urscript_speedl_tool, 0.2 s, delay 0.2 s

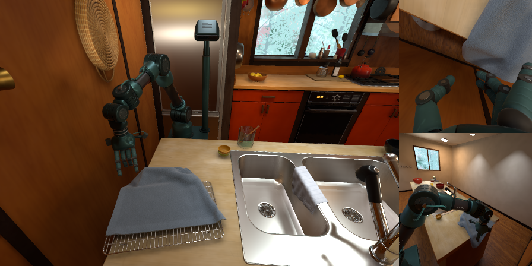R -339 554 662, 0 100 0, 34 0 -94, 44, tips 0 -32 144, 35 103 129, 12 30 146, -12 30 146, -35 102 129. Camera 1552, 0 52 85, 100 0 0

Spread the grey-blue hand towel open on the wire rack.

speedl(in_tool([0.011, 0.004, -0.010, 0.00, -0.03, 0.06]), a=5)
rq_move(168)
set_thumb([0.000, 0.005, 0.001])
set_index([0.000, 0.000, 0.000])
set_middle([0.000, -0.005, 0.000])
set_ring([0.000, -0.005, 0.000])
set_little([0.000, 0.000, 0.000])
